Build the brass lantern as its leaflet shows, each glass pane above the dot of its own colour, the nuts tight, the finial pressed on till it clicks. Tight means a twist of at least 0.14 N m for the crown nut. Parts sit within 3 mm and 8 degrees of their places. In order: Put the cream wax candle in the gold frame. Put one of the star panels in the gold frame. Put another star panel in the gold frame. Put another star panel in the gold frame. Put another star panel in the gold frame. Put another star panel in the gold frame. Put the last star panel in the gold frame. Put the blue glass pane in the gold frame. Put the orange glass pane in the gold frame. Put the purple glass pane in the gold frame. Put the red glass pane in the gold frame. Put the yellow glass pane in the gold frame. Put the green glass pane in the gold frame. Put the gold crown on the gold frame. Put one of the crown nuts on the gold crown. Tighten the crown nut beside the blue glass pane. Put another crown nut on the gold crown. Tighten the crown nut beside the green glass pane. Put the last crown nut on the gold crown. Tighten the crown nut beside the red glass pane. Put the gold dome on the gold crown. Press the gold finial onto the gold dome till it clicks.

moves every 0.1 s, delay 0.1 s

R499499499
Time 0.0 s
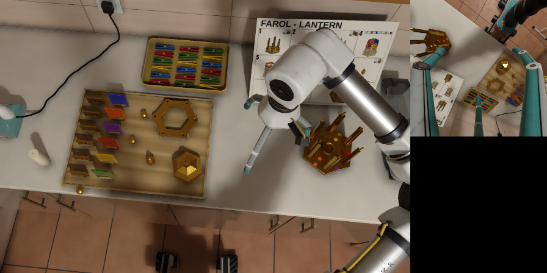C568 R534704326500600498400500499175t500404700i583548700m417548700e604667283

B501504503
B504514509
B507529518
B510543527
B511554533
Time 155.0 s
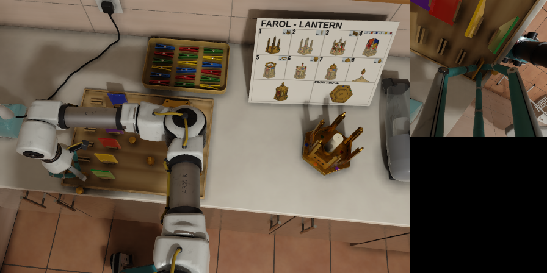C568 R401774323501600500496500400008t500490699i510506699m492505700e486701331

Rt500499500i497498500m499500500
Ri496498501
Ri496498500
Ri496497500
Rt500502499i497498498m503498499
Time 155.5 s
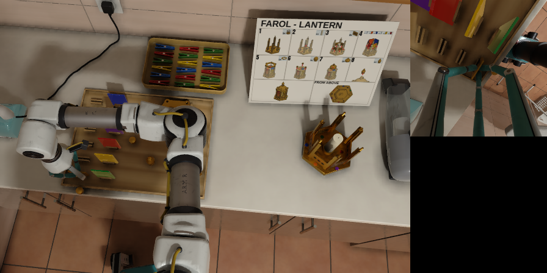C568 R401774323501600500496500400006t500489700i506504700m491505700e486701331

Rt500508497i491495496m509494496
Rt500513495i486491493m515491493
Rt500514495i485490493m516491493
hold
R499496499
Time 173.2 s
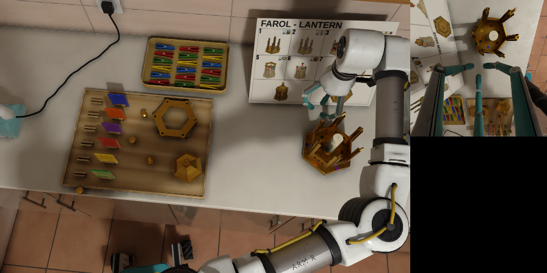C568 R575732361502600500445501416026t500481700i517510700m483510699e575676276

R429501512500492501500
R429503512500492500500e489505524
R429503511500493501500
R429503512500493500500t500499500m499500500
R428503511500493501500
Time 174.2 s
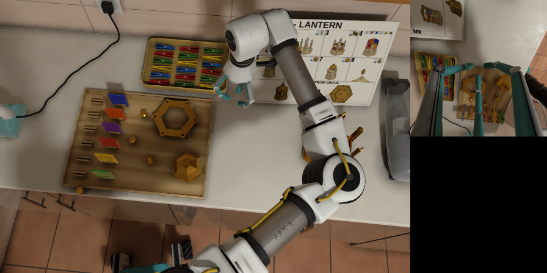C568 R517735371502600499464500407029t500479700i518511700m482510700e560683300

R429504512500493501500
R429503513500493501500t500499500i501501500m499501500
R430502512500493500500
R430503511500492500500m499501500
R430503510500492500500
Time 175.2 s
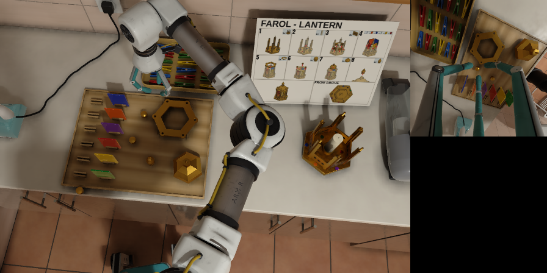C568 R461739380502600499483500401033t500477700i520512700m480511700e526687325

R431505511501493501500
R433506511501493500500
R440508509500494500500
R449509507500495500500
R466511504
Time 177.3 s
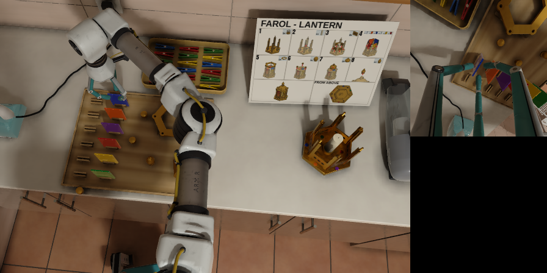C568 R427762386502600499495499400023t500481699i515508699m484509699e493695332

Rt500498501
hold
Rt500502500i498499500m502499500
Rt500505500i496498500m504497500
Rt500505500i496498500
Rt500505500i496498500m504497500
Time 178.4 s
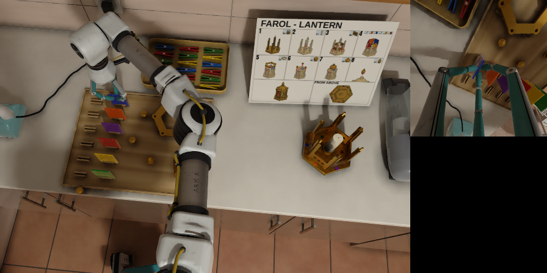C568 R427764385502600500495500400009t500490700i510505699m490506699e493695332

Rt500499500i500499500m505497500
Rm505496500
Rt500503499i498498499m502498499
Rt500509497i491495497m507495496
Rt500514495i485491494m513492493
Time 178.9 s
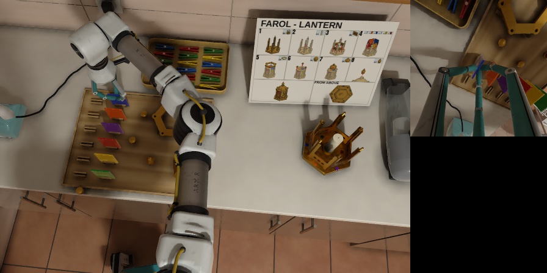C568 R427764385502600500495500400004t500490700i507504699m495504700e493695332

Rt500516494i483490492m516489491
Ri485490493m516489492
Rt500514495
R499495499
R499490499
R499483499
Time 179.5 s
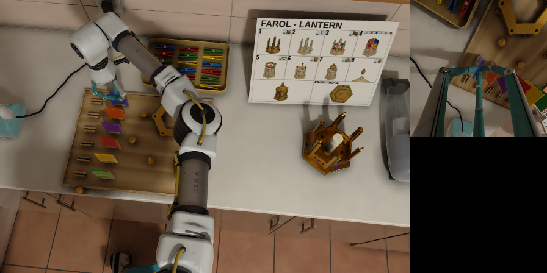C568 R427764385502600499495500400000t500492699i505504699m496504699e493695332

R499479499
R500473498
R500466498
R500456499
R499445499i485489493m514489493
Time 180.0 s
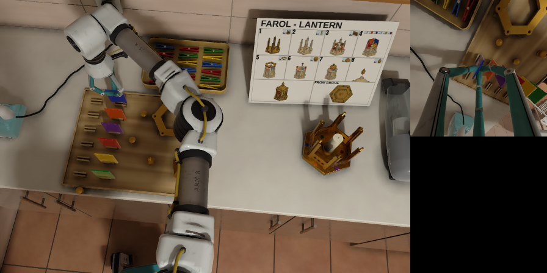C568 R427753386502600500495500400000t500492699i505504699m496504699e494689333

R509445496500497500500
R526453491500492500500
R546467487500488500500
R558478483500485500500
R564485482500483500500
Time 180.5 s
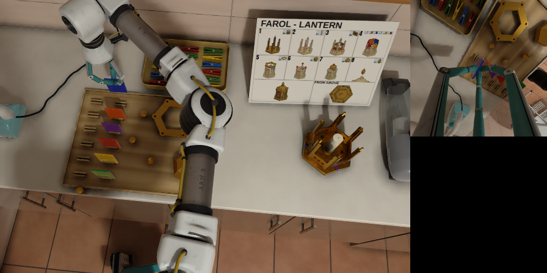C568 R437735384502600500504500400000t500492699i505503699m496503699e506682332

R565489481499483500500e561491481
R565489481499482500500e560489478
R565489481499483500500
R565489481499482500500
R566489481499483499500
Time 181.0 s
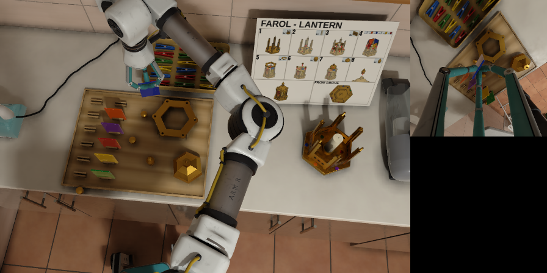C568 R465730378501600501529500404000t500492699i505503699m496503699e531679323

R566488481499482499500i486489493m513488493
R565488481500483499500
R565488481500483500500
R565488482500483500500
R565489481499482500500
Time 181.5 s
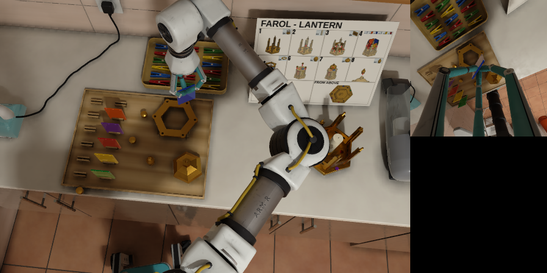C568 R494726373501600501552501414000t500492699i505503699m496503699e552677309

R564489481499482499500
R564488481499482499500
R565487481500483499500
R565487481500483500500
R566487481500483500500
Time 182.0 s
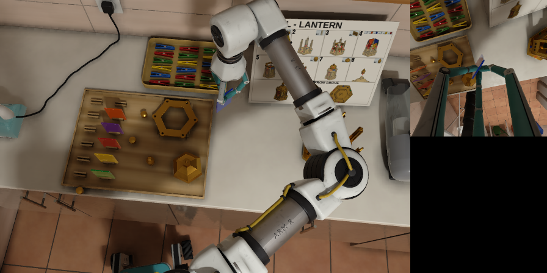C568 R522722367501600501572500431000t500492699i504503699m496503699e566675293

R565489481500483500500
R565490482500482499500
R565492482501482499500
R565495481501482498500
R566497481502483498500
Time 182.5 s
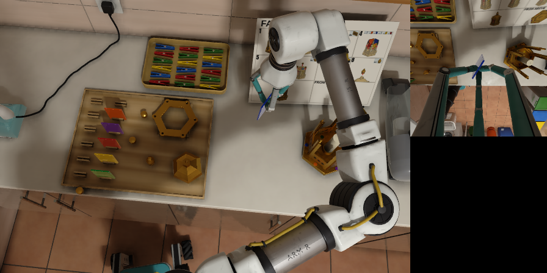C568 R549718362501600502587500451000t500492699i504503699m496503699e575673277

R566499481503483498500
R565500482503483498500
R562500481503483498500
R555502483502485498500
R545505485502488498500
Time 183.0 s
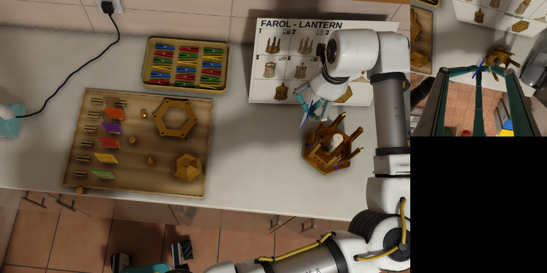C568 R577718356502600506597500474000t500492699i504503699m496503699e580671263

R531511489501492499500t499514494i487488493
R516518494501495499500
R506521497
R500521498
R499515498
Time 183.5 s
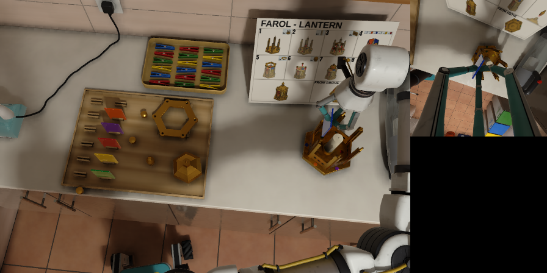C568 R587725354502600507599499484000t500491699i505503699m496503699e581671258

hold
hold
hold
hold
R498499498502500500500
R498500497503500500500
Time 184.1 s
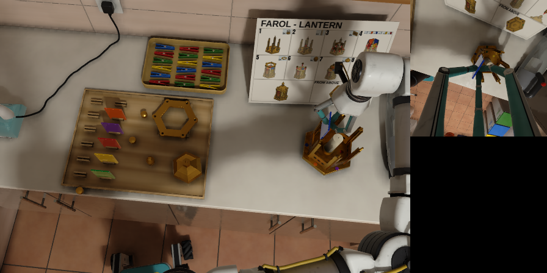C568 R587728354502600507599499484000t500491699i505503699m496503699e581671257

R499500497503500500500
R499500498
R499501499
R498502499t499515495i488489493m512488493
hold
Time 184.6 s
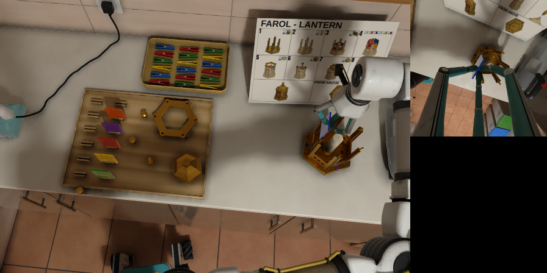C568 R587729354502599510599499484000t500491699i505503699m496503699e582670255

R499501498
hold
R499501499
hold
R498500498
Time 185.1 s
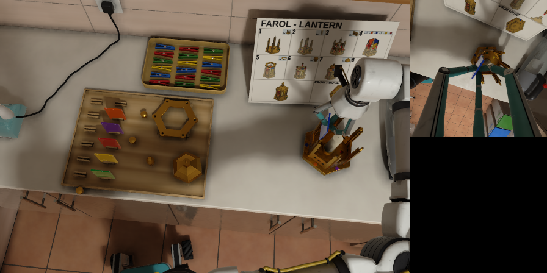C568 R587730354502599510599499484000t500491699i504502698m496502699e582670255

hold
R498499497
R498500498
R499501498
R499502500498500500500
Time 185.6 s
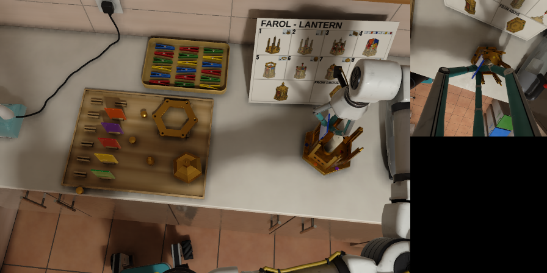C568 R587731353502599510599499483000t500491699i504502698m496502699e582670255

R500503501497500501500t499515495i489489494m512489494
R499504503496500501500t499515494
R500505503496500501500t499515494
R499506502i484491493m516491493
R500505501498500500500
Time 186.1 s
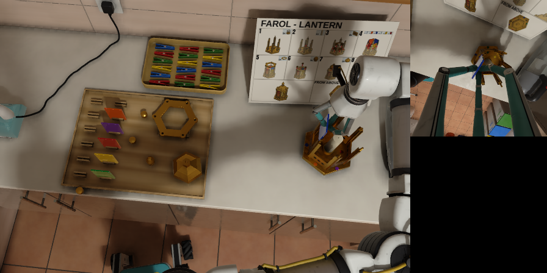C568 R587733354501600506599500484000t500491699i505502698m496502699e581672259

R499504500
R499502500499500500500t500514495
hold
hold
hold
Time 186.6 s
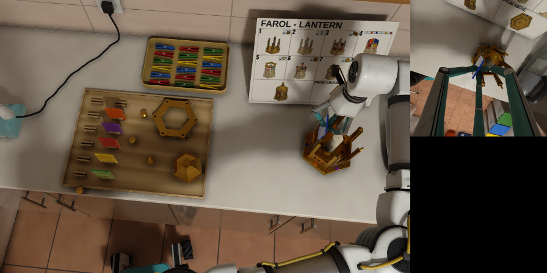C568 R587735355501600504599500484000t500492699i504503699m496503699e580672260

hold
R499500498
R499503498
R499506498
R499508498
R499509498
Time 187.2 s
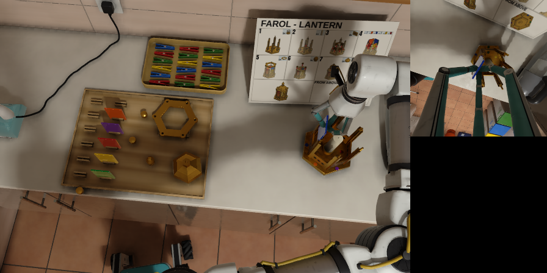C568 R588737355501600504599500484000t500492699i504503699m496503699e580672260

R498509499
R498510499
R498511499
R499513498
R499514498
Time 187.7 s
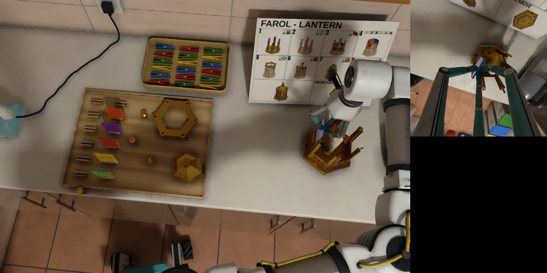C568 R587742355501600504599499484000t500492699i504503699m496503699e581672260

R499514498
R498514499
R498512499
R499510499
R499507499
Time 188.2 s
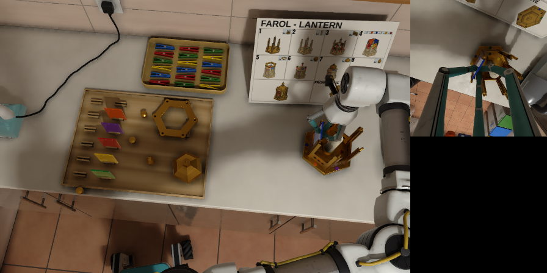C568 R587748355501600504599500484000t500492699i504503699m496503699e581673260

R499506499
R499505499
R499504498
R499502498
hold
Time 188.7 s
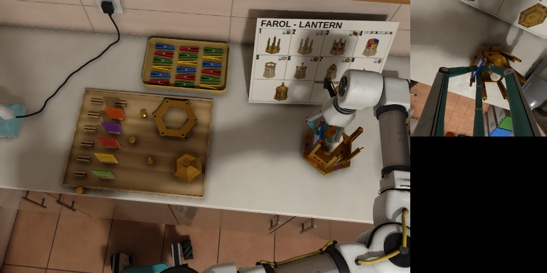C568 R588751355501600504599500484000t500492699i504503699m496503699e581673260

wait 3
Rt500510497i489493495m511493495
Rt500503499i497498499m503498499
Rt500499500i501500500m499500500
Rt500499500i501501500m499501500
Rt500498500i501501500m498501500
Rt500498500i502501500m498501500
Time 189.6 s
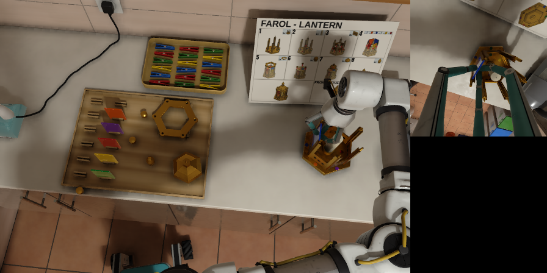C568 R588751355501600504599500484005t500489699i506505699m494505699e580673260

hold
Ri502501500m498501500
Rt500498500i504502500m495502500
Rt500496500i506502500m494503500
Ri505502500m495502500
Rm497501500
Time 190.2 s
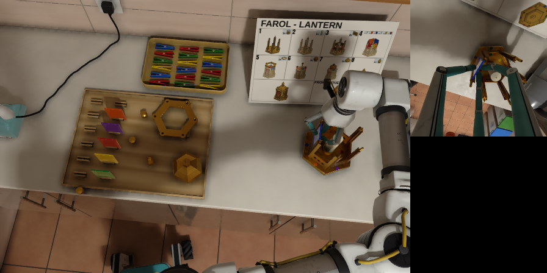C568 R588752355501600504599500484014t500486699i511507699m489507699e580673260

hold
R498497499
R498496499
R499491498
R499485498t500499500i501500500m499500500
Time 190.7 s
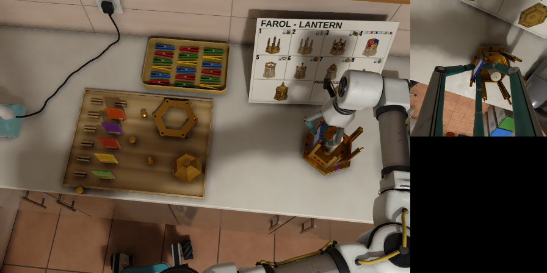C568 R587751355501600504599500484019t500484699i514508699m486508699e581673260

R500476498
R499469499
R499465499
R498465499
R498471499
